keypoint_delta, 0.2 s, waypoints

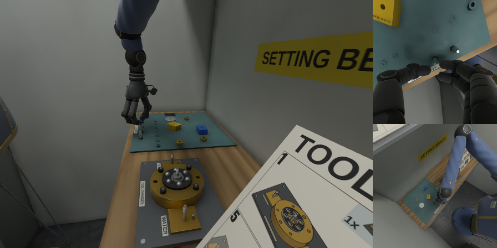R -191 269 685, 0 100 0, -37 0 -93, 16, tips 0 -20 159, 15 18 160, -15 18 160. Camera 328, 2 37 93, 100 -5 0

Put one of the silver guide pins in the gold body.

R499519501501500504498500496t500499501i500500500m500500500
